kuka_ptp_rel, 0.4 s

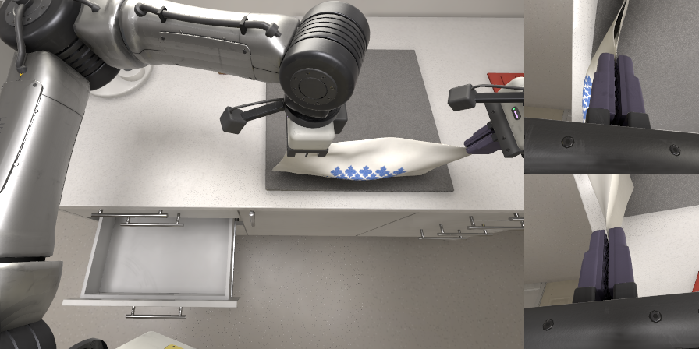R joints 108 50 -102 106 -78 89 -54, 508 -259 1102, 0 0 -100, 95 31 0, 2. L joints 94 22 -81 114 97 -98 21, 415 22 1102, 0 0 -100, 95 31 0, 2. Torso joints 338. Base. Camera 213 18 1461, 34 12 -93, 32 -95 0

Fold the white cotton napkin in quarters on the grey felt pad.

R: GRIP(0.0)
L: GRIP(0.0)
